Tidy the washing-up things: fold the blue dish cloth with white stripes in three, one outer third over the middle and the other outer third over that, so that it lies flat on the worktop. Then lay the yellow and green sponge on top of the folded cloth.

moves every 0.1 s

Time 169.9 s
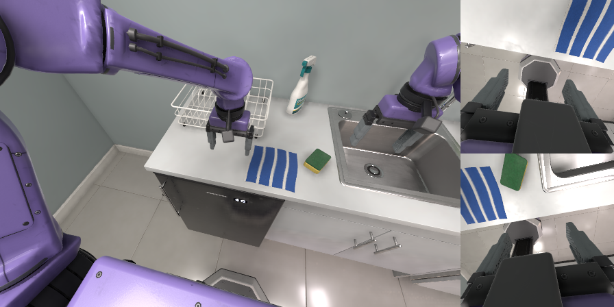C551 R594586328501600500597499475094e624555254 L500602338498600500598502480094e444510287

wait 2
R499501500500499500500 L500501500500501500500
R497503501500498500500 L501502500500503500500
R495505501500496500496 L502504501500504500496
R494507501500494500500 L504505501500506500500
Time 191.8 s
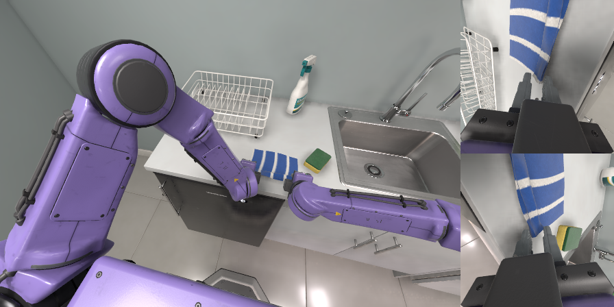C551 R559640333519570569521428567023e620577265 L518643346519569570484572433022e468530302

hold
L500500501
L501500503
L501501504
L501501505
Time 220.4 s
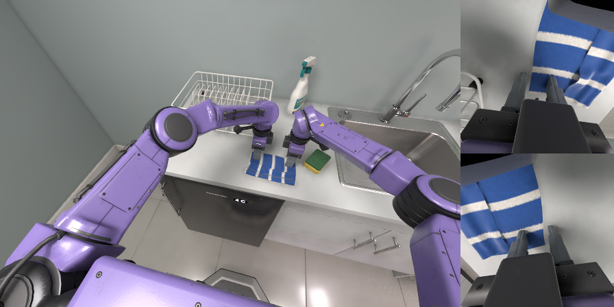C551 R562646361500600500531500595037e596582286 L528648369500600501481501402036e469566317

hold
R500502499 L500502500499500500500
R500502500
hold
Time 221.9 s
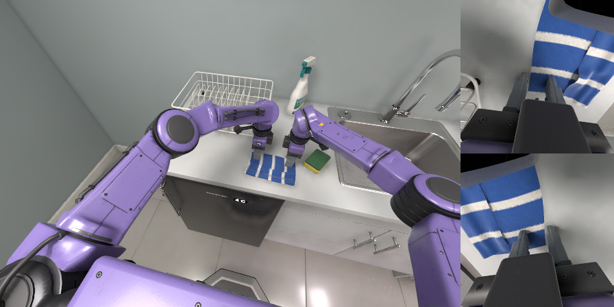C550 R562646361499600498531502595033e595582287 L528648369500600499481499402033e469567318

R500503499499500500496 L499503498499500501496
R499503498 L499503498
R499503498500500500497 L499503498500500501497
R499503497 L499503497499500500500
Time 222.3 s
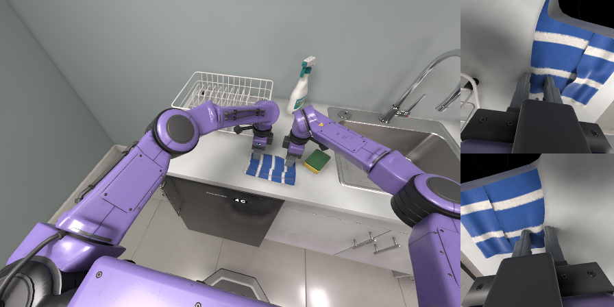C551 R562646360500600497531503595026e595581287 L528648368499600499481499402026e469567317

R499502498499500500497 L499503497499500500496
R500502498 L499503497
R500503498499500501496 L500503498499500500497
R500503498 L499503497
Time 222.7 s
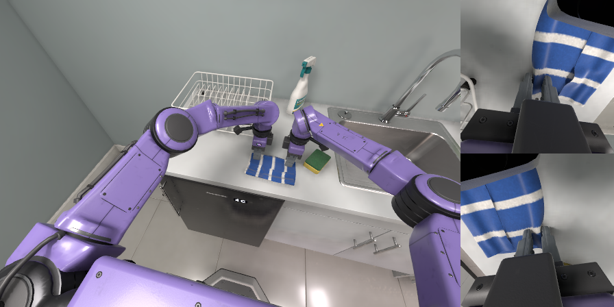C551 R561646359499600497531504595019e596581287 L528648368499600498481498402019e469566318

R499503498
hold
hold
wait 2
R500503499500500500497 L500503498500500500496
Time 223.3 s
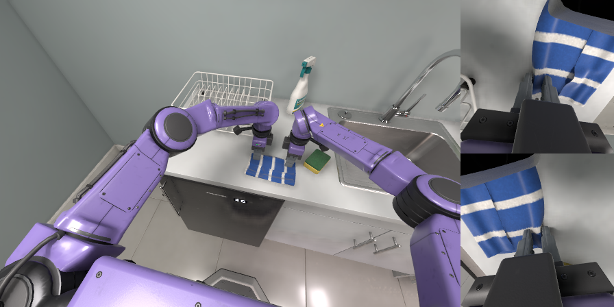C551 R561646359499600497531504595019e596581286 L527648367499600498481498402019e468566318

R500502499
R500502498501500499496 L499502497500500501494
R499502498 L499502498
R499502498501500499497 L499502498501499500497
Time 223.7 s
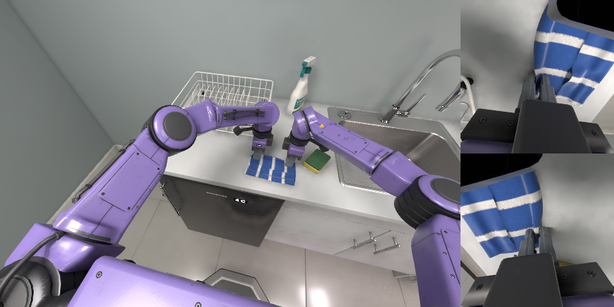C551 R561646358500600497531503595011e597581286 L527648366499600498481498402011e468565318

R499503498 L499502497
R499502498501500500497 L499503497501500499497
R500502497501500500500 L499502497501500500500
R500502498
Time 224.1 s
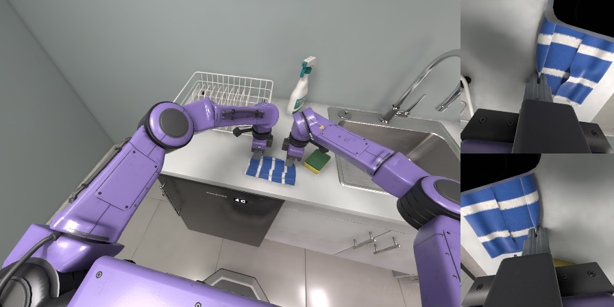C550 R561646357500600499531501595003e598581285 L527648365500600500482499402003e467563318

R500503498501500500500 L500502499501500500500
hold
R500502499 L500503499501500500490
hold
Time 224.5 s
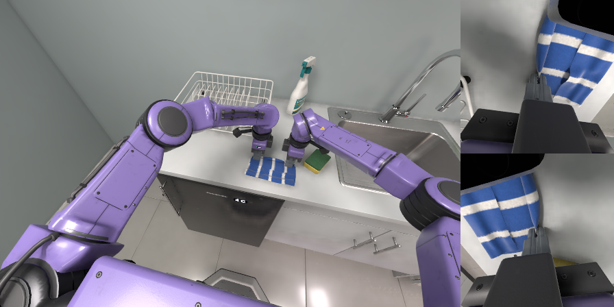C551 R561646357500600500531500595003e599581285 L527648365500600501482501402002e467562318

L500502500
hold
hold
R500501500501500499500 L499501500501500499500
R500499499502500499500 L499499499502501499500
